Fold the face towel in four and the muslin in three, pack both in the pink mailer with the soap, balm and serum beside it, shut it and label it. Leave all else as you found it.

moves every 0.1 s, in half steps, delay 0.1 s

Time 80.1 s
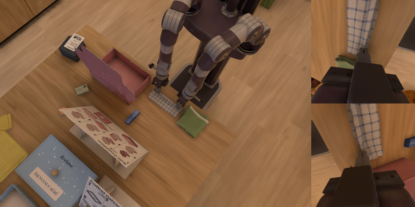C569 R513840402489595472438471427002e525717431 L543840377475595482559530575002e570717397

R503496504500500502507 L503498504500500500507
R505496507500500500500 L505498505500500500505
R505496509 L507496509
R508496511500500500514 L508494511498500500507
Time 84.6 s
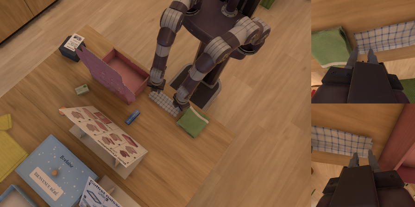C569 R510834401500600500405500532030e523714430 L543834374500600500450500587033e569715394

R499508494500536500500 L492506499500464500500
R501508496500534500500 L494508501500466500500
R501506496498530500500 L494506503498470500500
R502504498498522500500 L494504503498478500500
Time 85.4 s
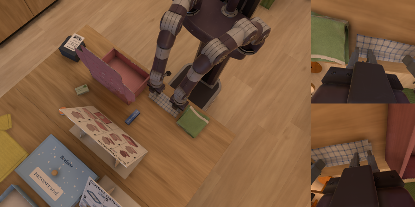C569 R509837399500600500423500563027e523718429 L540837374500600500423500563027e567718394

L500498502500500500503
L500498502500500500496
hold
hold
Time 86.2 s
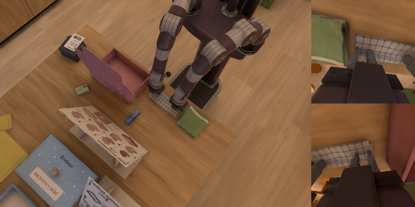C569 R509840399500600500423500563027e523720429 L540840375500600500423500563026e567720394

R502512502 L498510502
R502502502500500500496 L500502502500500502496
L500500502
R504500499498500500496 L498500502
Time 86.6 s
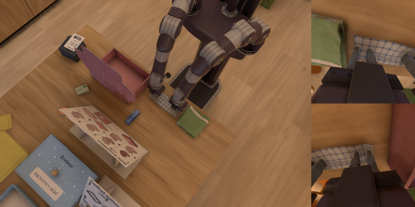C569 R510842399500600500423500563025e523722428 L540842375500600500423500563027e566723394

R504500497498500498497
R504498497498500498496 L497500505500500502500
R504500499
R506500499500500498496 L499502504502500502496
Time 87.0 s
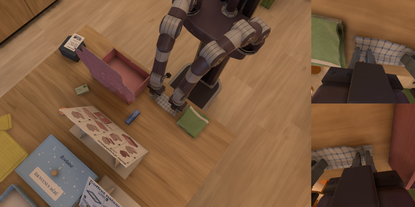C569 R510842398501600499423501563017e523722428 L539842376499600500423499563023e566723395

R506500499497500496500 L499502504503500504500
R504500499495500497497 L499502504503500506496
R502498500495500497500 L499502504505500505500
R502498500497500494497 L499502504505500505496
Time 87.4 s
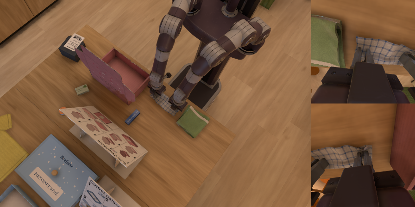C569 R511842398503600497423504563010e523722428 L539842376497600502423496563015e566723394

R502500498497500494500 L499502504505500505500
R502500500495500495500 L499502504505500505497
hold
L500502502502500502497
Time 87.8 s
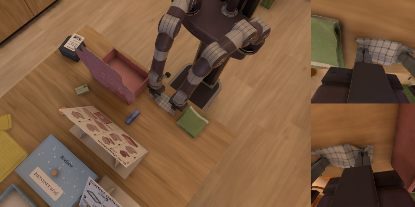C569 R511842397506600495423508563005e521722429 L538842376494600505423492563006e567723393

R502500500
R502500500500500500497 L502502502500500500504
hold
R502500502500500500505
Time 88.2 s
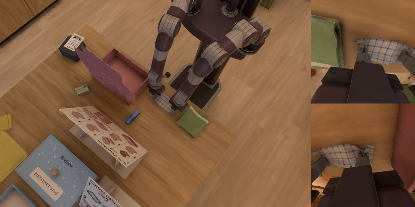C569 R511842397506600495423508563002e521722429 L538842376493600505423491563002e568723393

hold
R500500502500500500497 L500502502500500500497
hold
hold
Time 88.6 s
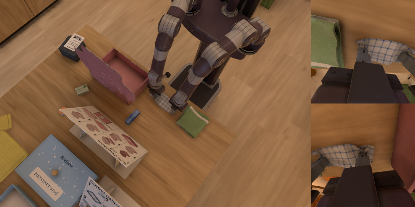C569 R511842397506600495423508563002e521722429 L538842376493600505423492563002e567723393

L502502502500500500506
hold
R502500502500500500506
hold
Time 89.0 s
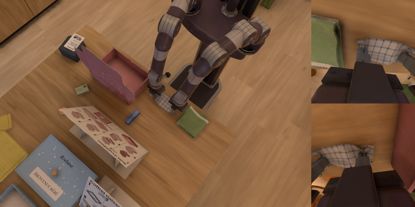C569 R511842397506600495423508563002e521722429 L538842376493600505423492563002e567723393

hold
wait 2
R502490502498500498500 L502492502502500502500
R502478502 L502484502
R500474502498500498500 L502476502503500504500
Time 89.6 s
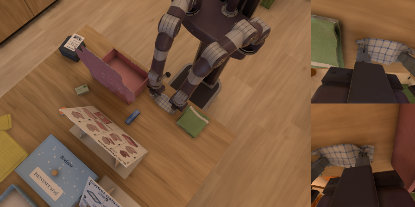C569 R512841397507600494423509563002e521722429 L538841376493600506423491563002e568722393

R500474502499500496500 L503472504
R502474502497500496500 L500472502502500502500
R502476500 L500476500502500502500
R500486500 L500486500
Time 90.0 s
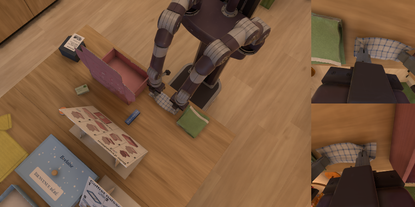C569 R512836397509599493423512563002e521717431 L538836377491599507423489563002e569718393

L500494502
hold
hold
R500508502503500504500 L502508502497500496500
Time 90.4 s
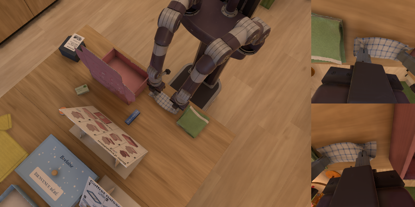C569 R512834397509599492423512563002e521716431 L538834376490599508423488563002e570716393

R502518502505500507500 L500518500495500495500
R502522502505500509500 L498522500493500493500
R500522500505500509500 L500522500491500491500
R500522502507500509500 L500522502491500491500
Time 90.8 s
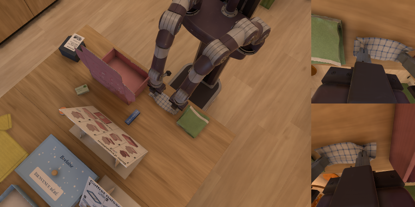C569 R512838397505600495423507563002e522718430 L538838376494600505423492563002e568719394

R502518502507500507514 L500518502493500493514
R503512504503500506506 L504510499495500497506
R499504504500500502506 L506504499498500498508
R499498506 L506500499
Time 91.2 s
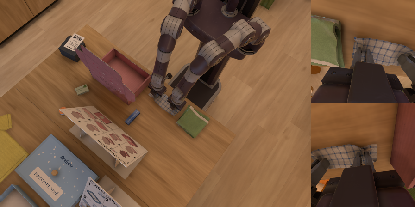C569 R511841397500600500422500563014e524722428 L538842376499600500423499563015e565723395

R497498505500500500506 L506500499500500500506
R495498505 L506500499
R495498505500500500505 L506500497500500500505
R497498507 L506498497
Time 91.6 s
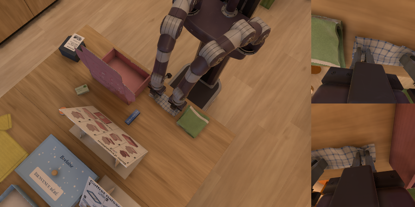C569 R511842398500600500422500563016e523722428 L539842376500600500423500563016e566723395

R497498507500502500505 L506498497500500500505
R497498505 L506500497
R497494505 L506496497
R498480502 L504480499
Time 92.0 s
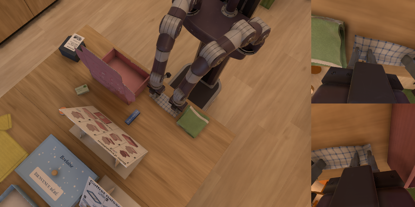C569 R510842399500600500423500564026e523722428 L540842375500600500423500563026e566723394

R500466500 L504464501
R502472500 L502470502
hold
R500498502
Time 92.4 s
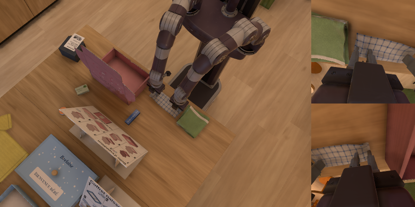C569 R509837399500600500423500564026e523718429 L540837374500600500423500563026e567718395

L500500502
hold
hold
hold
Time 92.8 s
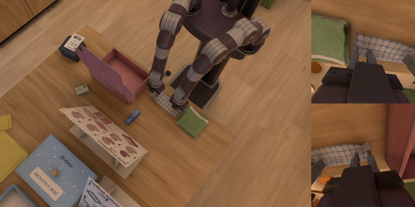C569 R509837399500600500423500564026e523718429 L540837374500600500423500563026e567718395

hold
L500498502
hold
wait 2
R500498502500492500500 L502498500500506500500
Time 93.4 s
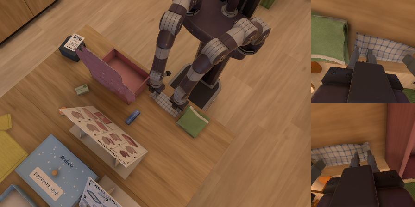C569 R509837399500600500423500564026e523718429 L540837375500600500423500563026e567718395

R500496500500486500505 L502496498500512500505
R498496500500480500500 L501496496502520500500
R496496499500474500500 L501496496502528500500
R496496499500468498500 L503496493502532500500
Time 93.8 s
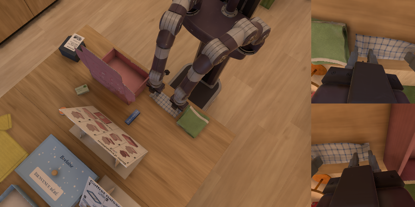C569 R509836399500600500416500554031e523718430 L540836374500600501430499572031e568718394

R496496499502464498500 L501496492500534500500
R496496499502464500500 L501496494500536500500
R496496499500464500504 L499496494502538500504
R498494498500462498500 L499496494502538500500
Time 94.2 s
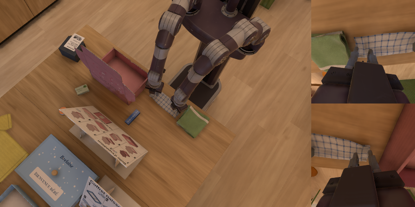C569 R508836398501600501405501530033e522718430 L540836372500600502451499587033e568718393

R498494498502462498500 L499496494500536500500
R498496498502464500500 L499496496500536500500
R497498496500464500500 L497496496502536500500
R497500496500464498500 L497498496502536500500
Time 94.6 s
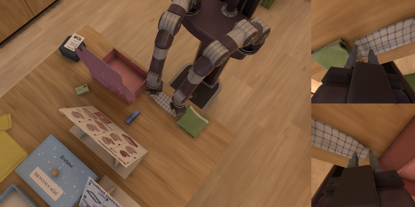C569 R507835397502600503400502503035e521719430 L540836371501600502477498597035e568719393

R496500499500464498500 L497498496502536500500
R498498498500464498500 L495498497502536500500
R499498496500464498504 L496498499502536500504
R499500494500464498500 L496500499502536500500
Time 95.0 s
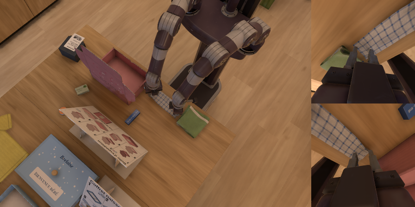C569 R506835396503600503403503476035e521720429 L539835370502600504505496600035e568720392

R499500494500464498500 L494502499500536502500
R501500494500464498500 L494502499502536502500
R501502494500464498500 L494500499502536502500
R501502492500464498500 L492502499502536502500
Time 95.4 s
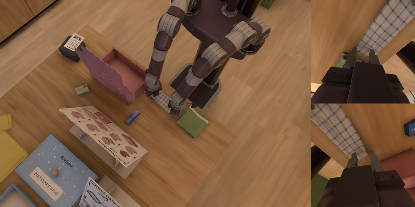C569 R506836395504600504413505450039e521721429 L537836369503600505531494595039e567722392

R503502491500464498500 L492502501502536500500
R503502493500466498500 L492502503502534500500
R503502495500470498500 L492502503500530502500
R502502498500478498500 L496502503500522502500
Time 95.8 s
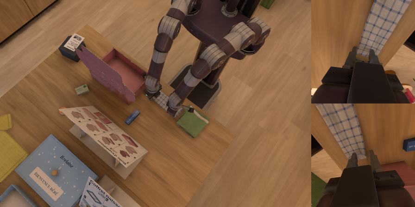C569 R506837393504600505429507430039e521723428 L535837369504600506555493583039e566724392

R502502498500484498500 L498502502500516500500
R502510498 L498508500500508500500
R502518500 L496516501
R500522500 L498520500
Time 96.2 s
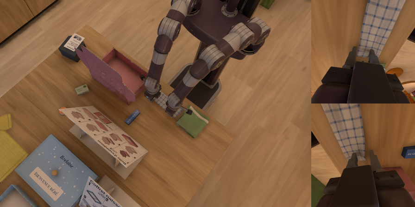C569 R506839392505600506437508423039e521726428 L534839369504600505563493577039e566725392

R500520502 L500520502
R501512504 L500512502
R502502502500500500495 L502502502500500500496
R503502504 L503500504
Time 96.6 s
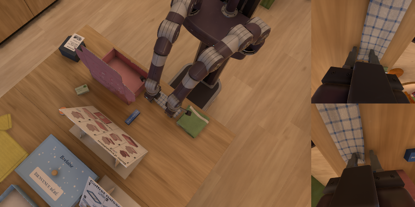C569 R506842392505600505437507423039e521729427 L534842369504600505563493577039e565729392

R505502505500500500496 L505500505502500500494
R505500507502500500500 L505500505
R505500507504500497495 L505500505502500498495
R507500509 L507500507504500497500
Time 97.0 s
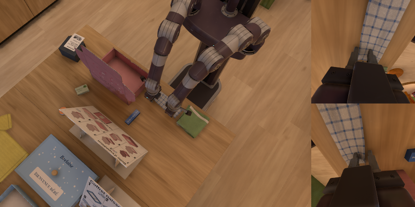C569 R506842393505600506437508423025e521729427 L535842369504600506563493577025e565729392

R507500507504500497495 L505500507504500497496
R507500507504500497500 L507500507504500497500
R505500507504500497496 L507500507504500497495
R507500507503500495500 L507500507504500497500
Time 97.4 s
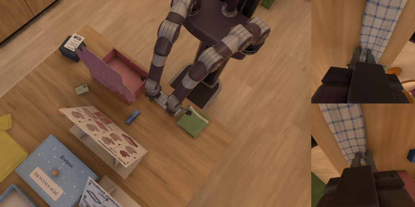C569 R507842393506599508437510423016e521729427 L535842370506599508563490577016e565729392

R505500507503500495495 L505500507503500495495
R505500507506498497500 L505500507505500495500
R505500507506500497497 L505500507506500497497
R507500507505500495500 L505500507506500497500
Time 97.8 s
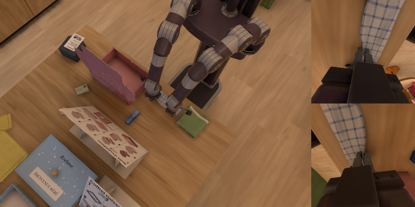C569 R508842394508599511437514423012e521730427 L536842371509599511563486577011e565730391

R505500505503500495497 L505500505504500497497
R505500503 L503500504502500498500
R503502504502500500504 L502504502
L500506500500500500504
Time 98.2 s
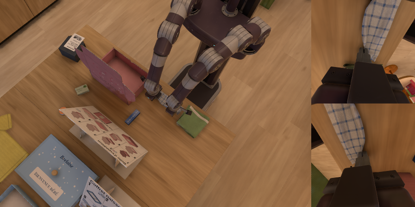C569 R509842395511599513437517424003e521731427 L537841372511599513562483576003e565730391

hold
hold
R500500502498500500497 L502502502500500500497
hold
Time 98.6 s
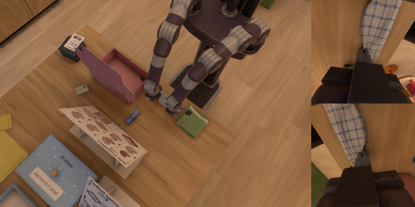C569 R509842395511598514438518424004e521731427 L537842372511598514562483576004e565731391

hold
hold
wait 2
R501492504498500502500 L503496504496500503500
R503484506495500507500 L503486506493500505500
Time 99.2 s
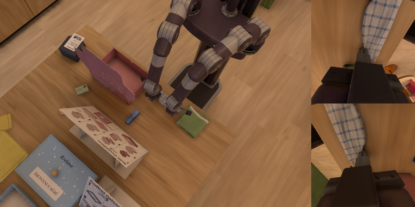C569 R509842395511598513438517424002e521731427 L537842372511598514562483576002e565731391

R505472509491500509500 L505472507491500507500
R510464511489500510500 L508462511489500510500
R512460510489500508500 L510460511489500510500
R510460511491500507500 L509462509491500507500
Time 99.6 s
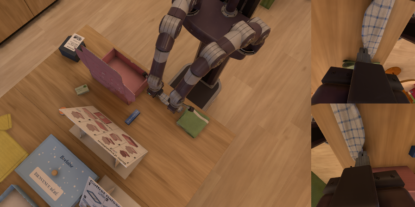C569 R510836397505600506437508423002e523722428 L538836374505600506563492577002e566722393

R507460509493500505500 L507462509493500505500
R507464509495500505500 L505462509494500503500
R505470509497500505500 L505468509496500503500
R505478507498500502500 L505478505496500503500
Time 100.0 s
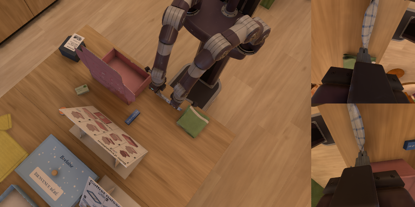C569 R512828398501600501437501423002e525712431 L539828376501600501563499577002e568712396

R503488504 L505488503
hold
hold
R500498502
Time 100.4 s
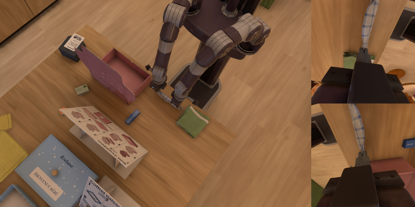C569 R512826399500600500437501423002e526709432 L540826376500600500563500577002e569709397

hold
hold
R499486506 L501484506
R495470509 L498468510
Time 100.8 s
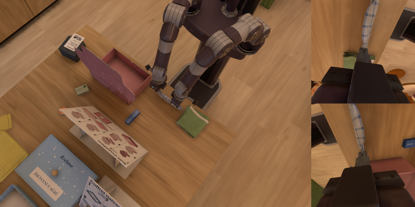C569 R512826399500600501437501423002e526709432 L540826376500600500563500577002e569709397

R494452513 L492450515
R493438517 L491440518
R491434520 L488434516
R489436518 L488436514
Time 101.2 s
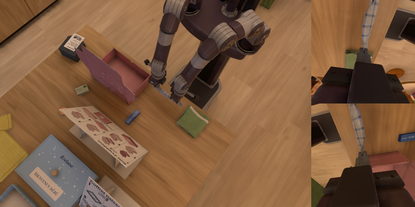C569 R510815402500600500437500423002e526701436 L538815379500600500563500577002e571702401

R492448513 L489448510
R495462509 L495462509
R497480507 L499480504
L500492502
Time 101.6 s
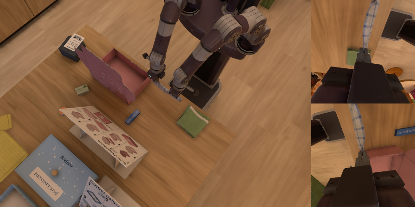C569 R508805404500600500437500423002e526692442 L536805381500600500563500577002e574695405

R502498502
R502498500
hold
hold
B500496500
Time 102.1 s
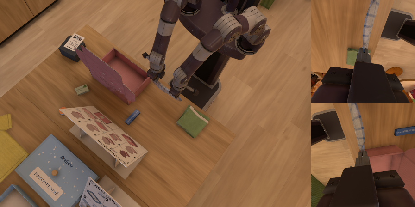C569 R508805404500600501437501423002e527692442 L536805381500600500563500577002e574694405

B500485500
B501470501
R493500509498500500500 B502456501
B502447501
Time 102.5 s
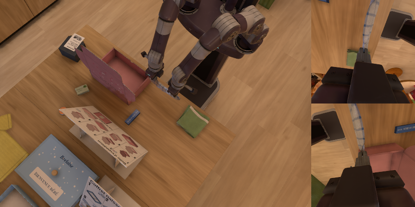C569 R505805407500600501437501423002e522692446 L532805384499600501563500578002e569694409

B501444501
B501447501
B501455501
B501468500
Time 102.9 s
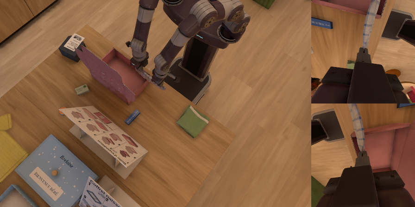C569 R485805423500600500437500422002e504692460 L512805399500600500563500578002e551694423

B501484500
hold
hold
hold
